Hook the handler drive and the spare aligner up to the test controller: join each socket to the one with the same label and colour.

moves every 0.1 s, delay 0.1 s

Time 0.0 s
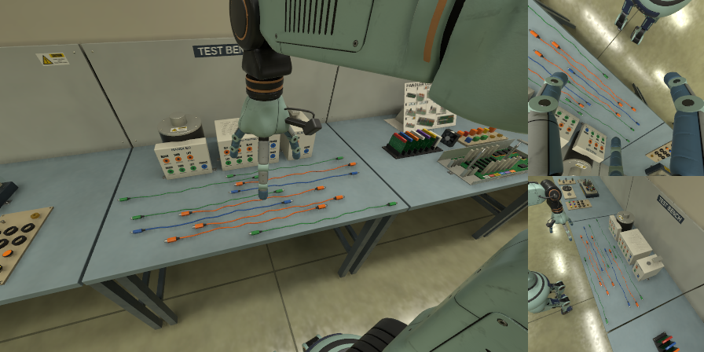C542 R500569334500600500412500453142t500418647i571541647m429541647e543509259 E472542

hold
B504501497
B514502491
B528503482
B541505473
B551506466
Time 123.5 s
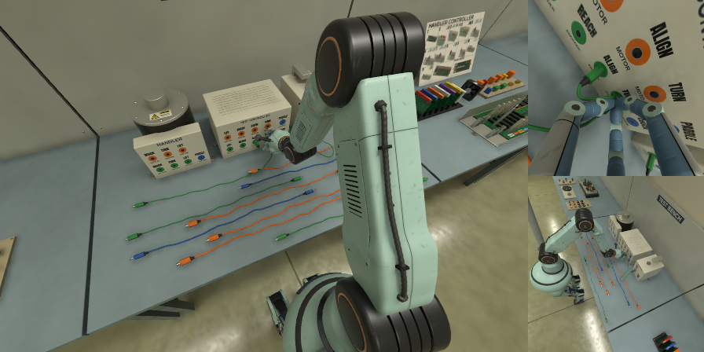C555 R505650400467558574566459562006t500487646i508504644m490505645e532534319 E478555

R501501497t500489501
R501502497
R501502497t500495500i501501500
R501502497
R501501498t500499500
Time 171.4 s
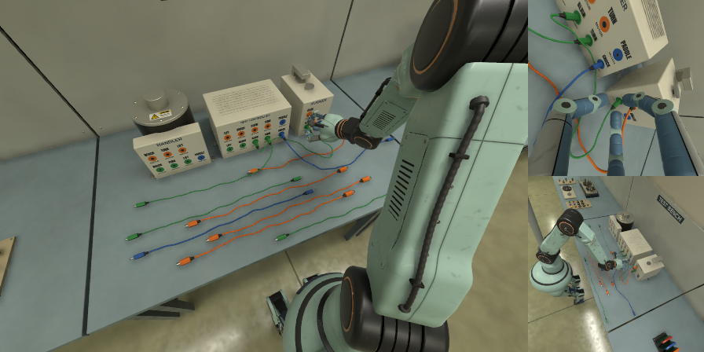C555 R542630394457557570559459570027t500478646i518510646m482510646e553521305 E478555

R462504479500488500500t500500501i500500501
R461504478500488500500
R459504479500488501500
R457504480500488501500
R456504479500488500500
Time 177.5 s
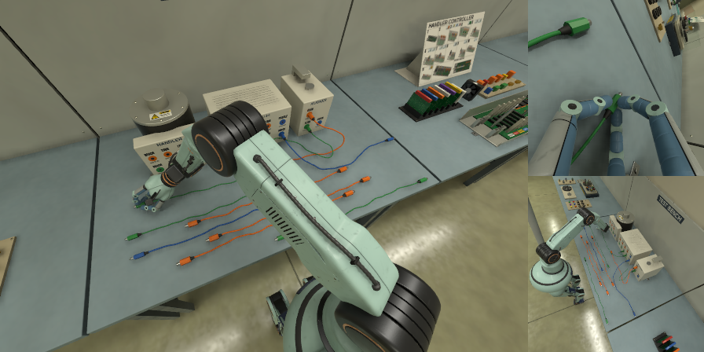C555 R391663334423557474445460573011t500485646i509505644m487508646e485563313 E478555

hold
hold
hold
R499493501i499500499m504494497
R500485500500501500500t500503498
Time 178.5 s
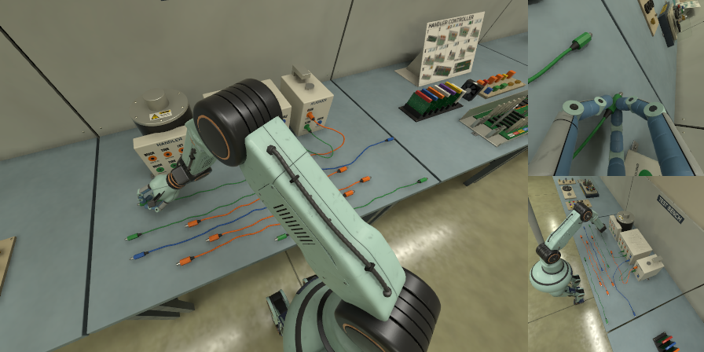C555 R404656331419557487458459581010t500486646i508504645m488509647e492548308 E478555

R541498493500512500500
R532498498500513500500
R522497503500513500500
R516497505500514500500
R514497505500515500500
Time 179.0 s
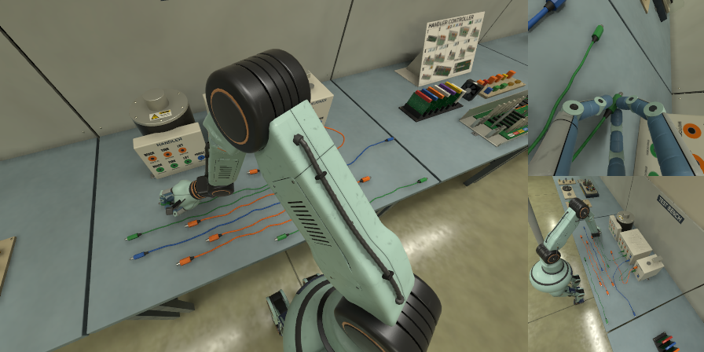C555 R419655331418557505477459588010t500486646i508504645m488508647e498540306 E478555

R514497504500516500500
R513497505500516499500
R512498505500516499500
R511498504500515500500
R510498503500515500500
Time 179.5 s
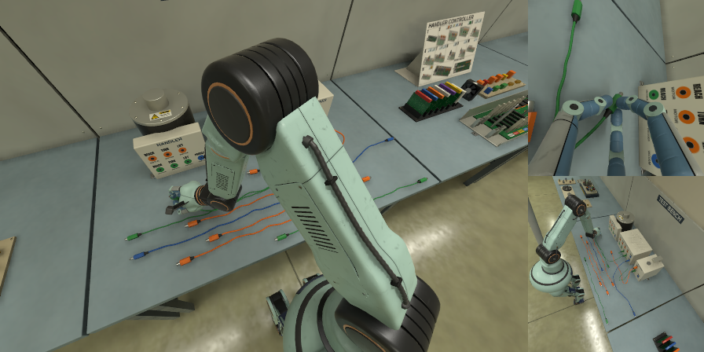C555 R426653334423557529503459591010t500486646i508504645m488508647e498535301 E478555

R508497503500516500500
R506497503501516500500
R505498503501516500500
R502500502500516500500
R499500503500516500500
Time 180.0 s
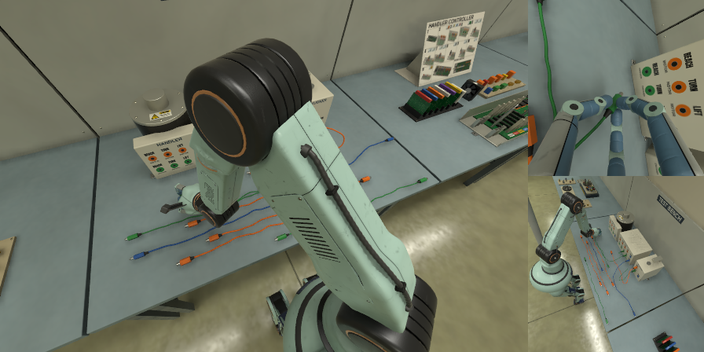C555 R430652336435557550530459586010t500486646i508504645m488508647e496533296 E478555

R496500508500516500500
R493500513500516500500
R488500520500516500500
R484501526501516499500
R481501530501515499500
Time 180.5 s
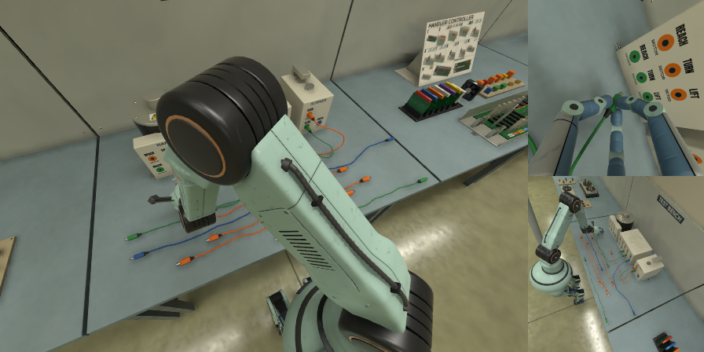C555 R426652344452557567554459574010t500486646i508504645m488508647e490536291 E478555

R480501531500515500500
R483500525500512500500i499500499m503494497
R487499517500508500500t500504498
R493499509m502495498
hold
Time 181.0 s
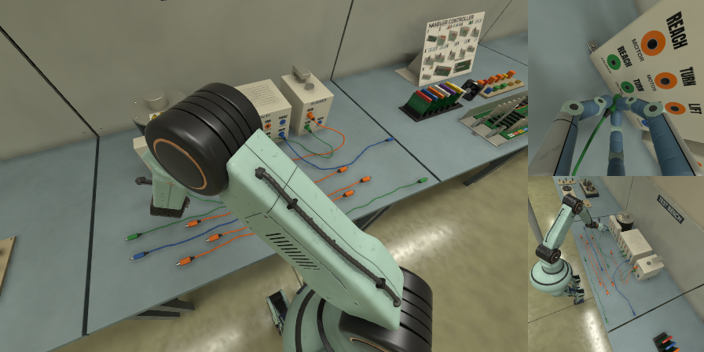C555 R418653357468558575568459561009t500486646i507504644m487508646e483544293 E478555

hold
hold
hold
R499498502500501500500
R498497505500502501500
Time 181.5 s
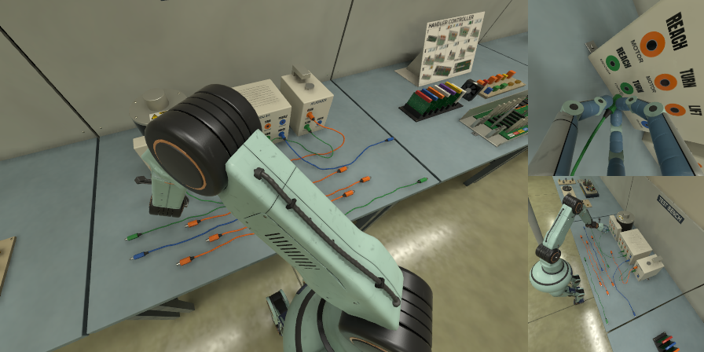C555 R418652358468557575568459560009t500486646i507504644m487508647e483544293 E478555

R497498506500502501500
R497498505500502500500
R498499503
R499499502
R500500502
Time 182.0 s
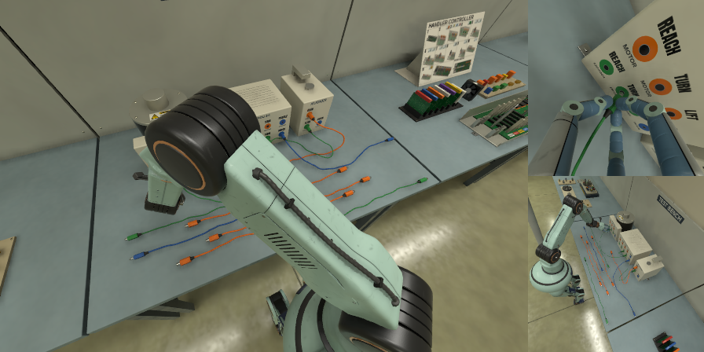C555 R417651360470557576570459558009t500486646i507504644m487508647e483545293 E478555

R500500502
R499500502
R499500502
hold
hold
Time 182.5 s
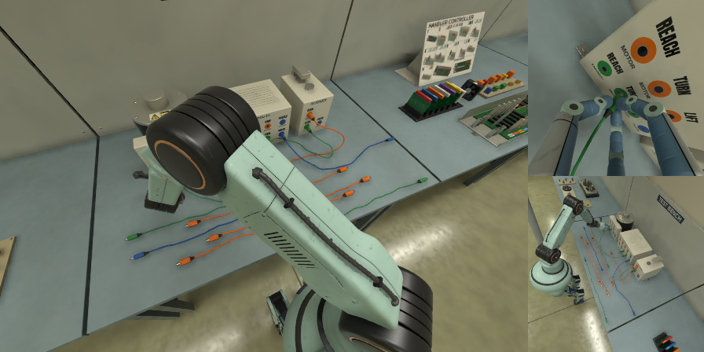C555 R417651361470557576570459558009t500486646i507504644m487508647e483545293 E478555

Rt500503499m504495498
hold
hold
R500501500
R500502500
R500502501
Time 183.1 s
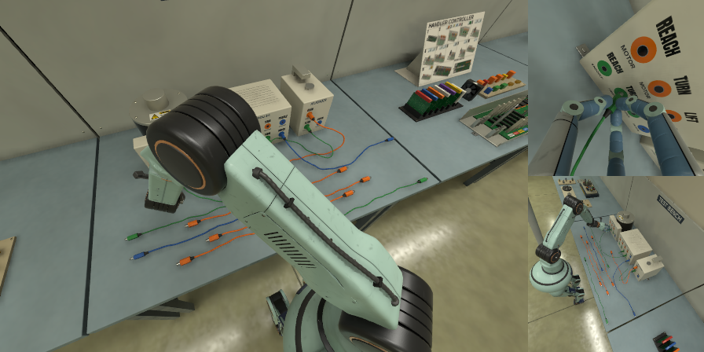C555 R417651361470557576570459558009t500486646i507504644m487508647e482545294 E478555

hold
R499500501
R499500502
R499500502
hold
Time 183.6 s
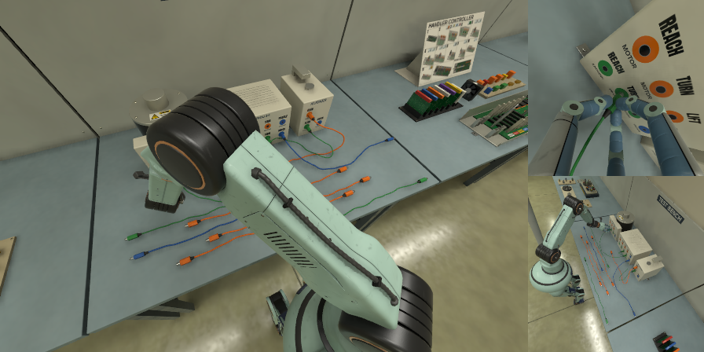C555 R416652361470557576570459558009t500486646i507504644m487508647e482546294 E478555

hold
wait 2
Rt500504498m505496497
hold
hold
R500500500
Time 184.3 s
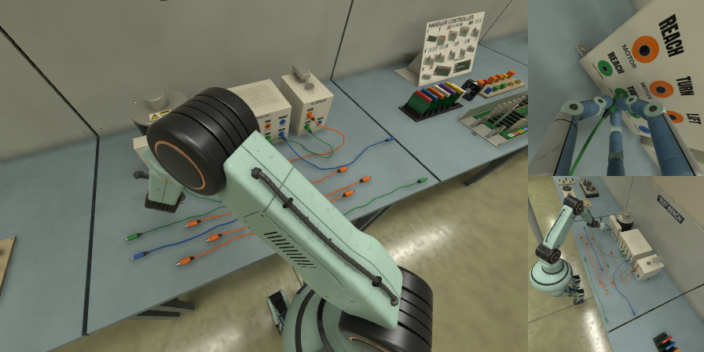C555 R416652361470557576570459558009t500486646i507504644m487508647e482546294 E478555

R501500498
hold
R500501499
hold
hold
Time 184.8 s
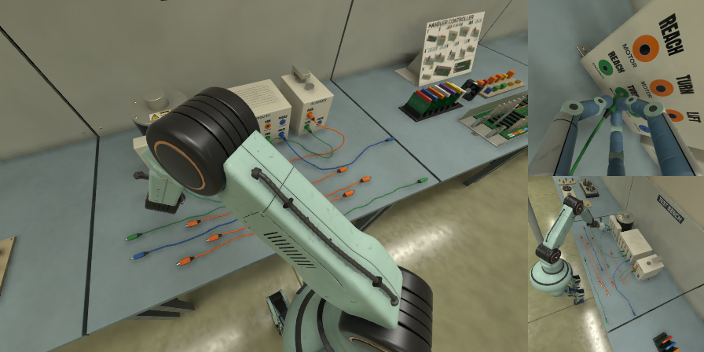C555 R417652361470557576570459558009t500486646i507504644m487508646e482545294 E478555

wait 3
R500501500
R500501501
hold
R500500502
R499499502
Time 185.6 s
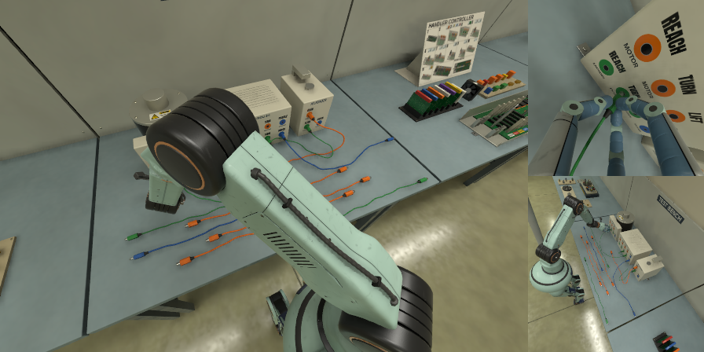C555 R417652361470557576570459558009t500486646i507504644m487508646e482546294 E478555

R499499502
R499499502t500503499m504496498
R499499502
hold
hold
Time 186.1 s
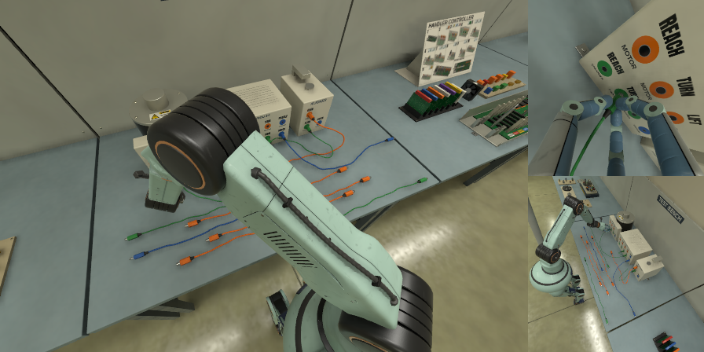C555 R416652362470557576570459558009t500485646i507504644m487508646e482546294 E478555

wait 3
Rt500507497i496498498m508494496
Rt500511495i492495495m513491493
Rt500511495i492495495
hold
hold
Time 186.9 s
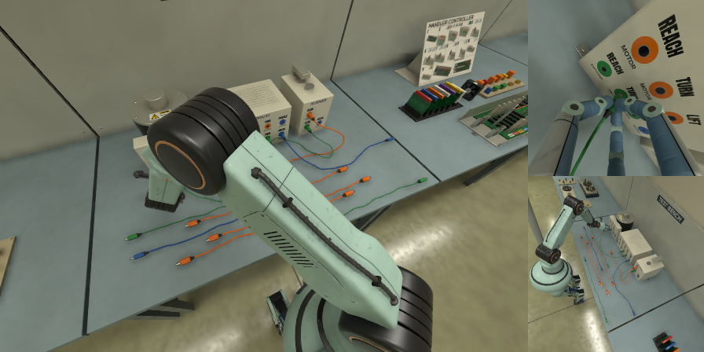C555 R416652362470557576570459558006t500487646i505503643m488508646e482546294 E478555

R500500501
hold
hold
Rt500511494i493496495m514489491
R499500502t500512494i492495495m515489491
hold
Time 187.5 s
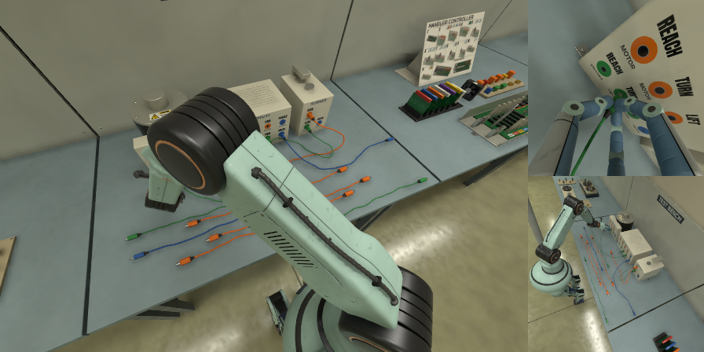C555 R416652362470557576570459558006t500487646i504503643m488508646e482546294 E478555

R499501503t500512494
R499501504
R499501504
R498501504
R498501504
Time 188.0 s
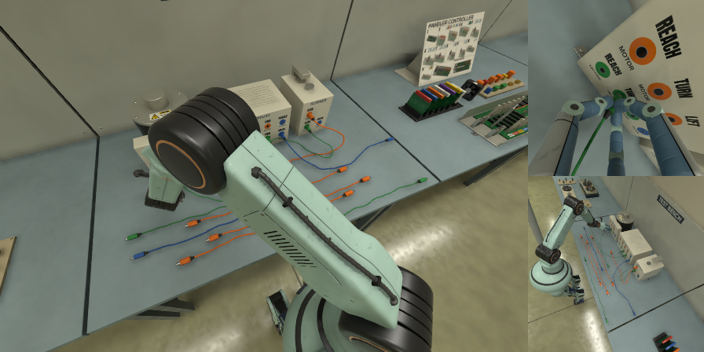C555 R416652363470557576570459558006t500487646i504503643m488508646e482546295 E478555

R499501505
R499501505
R498501505
R497501506
R497501507
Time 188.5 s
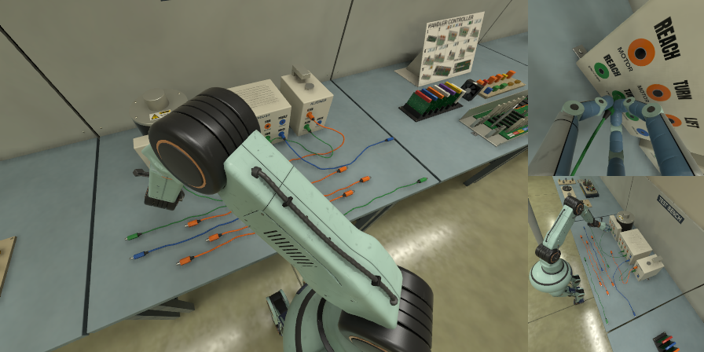C555 R416651363470557576570459558005t500487646i503502642m487508646e482546295 E478555

R498502507
R498502507i494497497
hold
Rm516489490
hold
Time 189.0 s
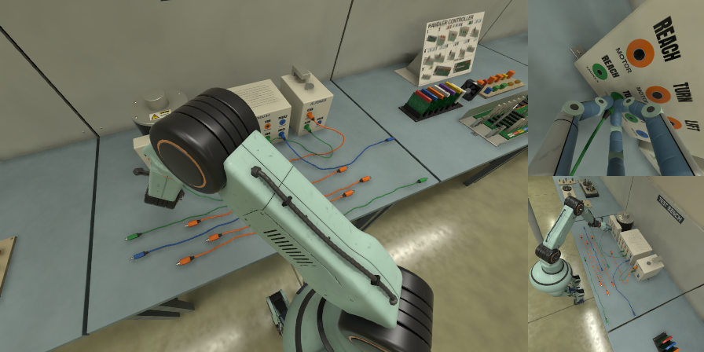C555 R415651364470557576570459558005t500487646i503502642m487507646e482546295 E478555

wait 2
R499501501
R500500499t500510495i496498497m512491493
R500500498t500503499i498499499m504497498
R501500498t500499500i501500500m499500500
Rt500497500i503501500m497501500
R501500498t500495500i505503500m496502500
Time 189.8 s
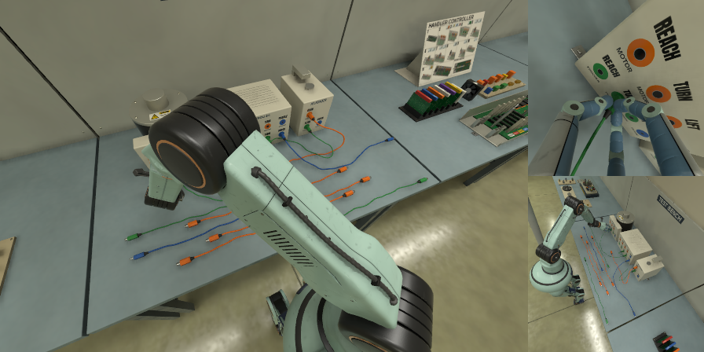C555 R416651363470557576570459558007t500486646i504502643m487509647e482546294 E478555

R503500493t500492499i511506502m493503499
R505500489t500494500i511507503m495502500
R504500492i510506503m497501500
R501500497
hold
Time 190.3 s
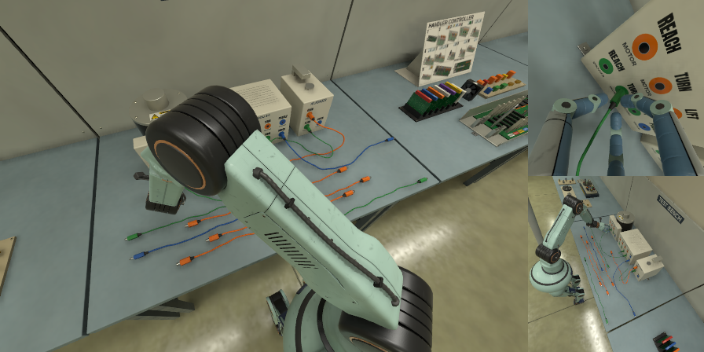C555 R417652360470557576570459558026t500478646i516510645m480511646e483545293 E478555

Ri502501501
R501498499i502501501
R506491492499499500500
R512483485499497500500t500499500
R519479481500495500500
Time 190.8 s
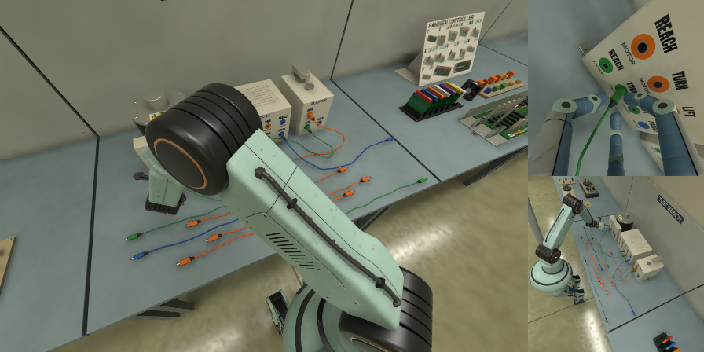C555 R419650359470558576570459559029t500477646i519511646m480511646e484542292 E478555

R524479482500492500500
R527486489500488500500
R529496497500484500500
R533501503500482500500
R538501505500481500500i501501500m499500500
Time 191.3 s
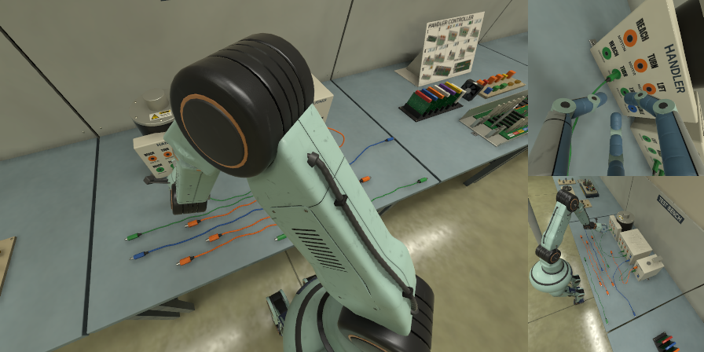C555 R432642351453557567555459573030t500477646i519511646m480511646e500528292 E478555

R543500508500482500500
R544500511499482500500
R544500513499481500500
R545500514500481499500
R545500515500481499500
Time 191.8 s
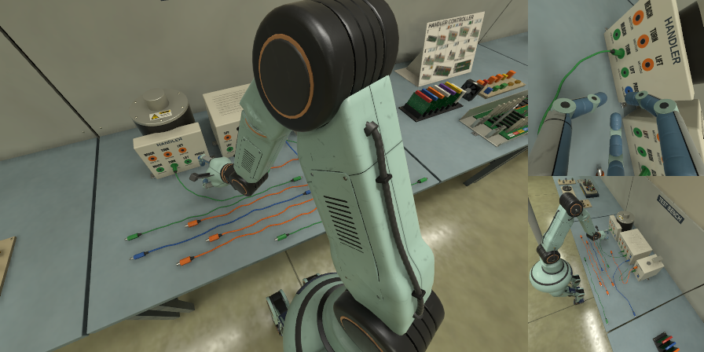C555 R455642356433558547527459587031t500477646i520512646m480511647e519525302 E478555

R544500516500481500500m500501500
R541500516500482500500
R538500517500481500500
R533502515500481500500
R531505514500481500500
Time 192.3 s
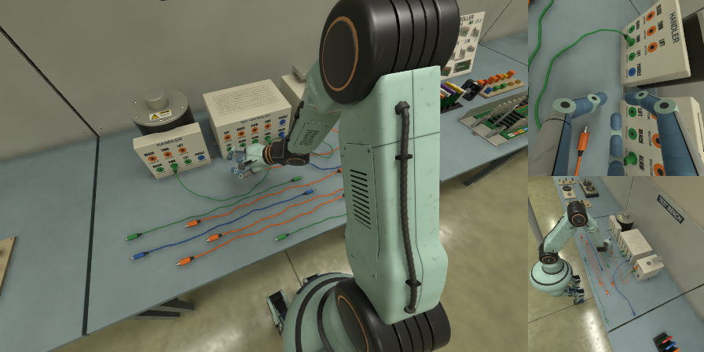C555 R476641363422557525499459591031t500477646i520512646m480512647e532527311 E478555

R528512513500481500500
R526519513500481499500
R523524513500482500500
R520527513500483500500
R516523511500486500500
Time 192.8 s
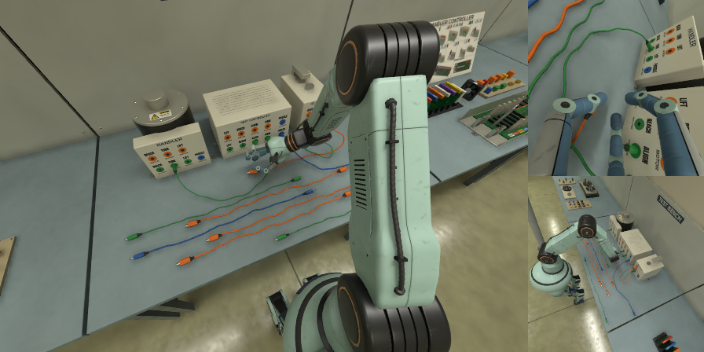C555 R491649370418558497468459585031t500477646i520512646m480512647e541540325 E478555

R509515507500491500500
R504508503500495499500
hold
R500500500500500500500
hold
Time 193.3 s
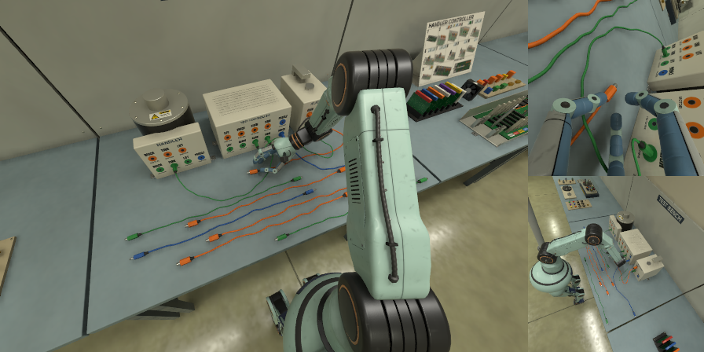C555 R496656373420558483454460579031t500477646i520512646m480512647e544549332 E478555

hold
hold
R492504496500498500500
R485508492501497500500
R486510493501497500500
